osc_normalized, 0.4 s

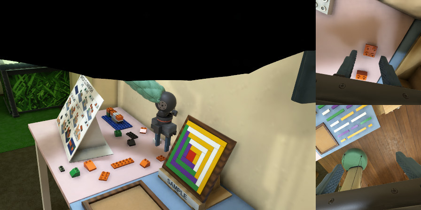R 600 -436 617, 0 0 -100, 0 -100 0, 110. L 840 303 62, 0 0 -100, 37 -93 0, 47. Base. Camera 423 -633 672, 35 86 -38, 93 -35 6

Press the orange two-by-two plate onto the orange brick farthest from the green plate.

[-0.001, 0.003, 0.001, 0.000, 0.000, 0.000, -1.00, 0.008, -0.039, -0.053, -0.005, -0.004, -0.029, 0.14, 0.000, 0.000, 0.000]
